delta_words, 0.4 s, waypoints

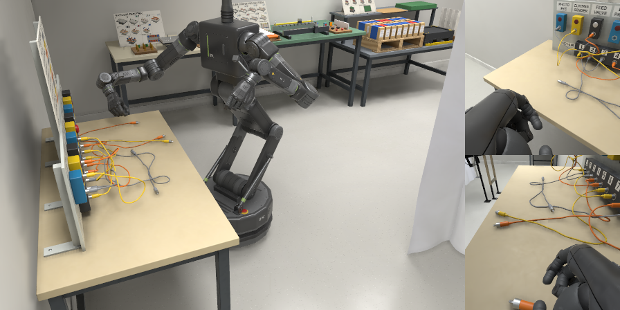R -558 824 1954, 56 83 4, 7 0 -100, 12, tips 17 28 106, 17 66 107, 7 43 74, -10 40 66, -21 39 60. L -38 646 1590, -55 83 13, 24 1 97, 11, tips 17 -28 107, 17 -66 108, 7 -43 74, -10 -41 66, -21 -40 59. Base. Camera 880, -1 48 88, 100 2 0

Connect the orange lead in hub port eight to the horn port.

R left 6 down 24 near 2 ccw 4 close 1t499500500i500500500m500500500l500501500 L right 0 tipaway 0 open 1t501501500i500500500m500500500r500500501l500500499 B500500500
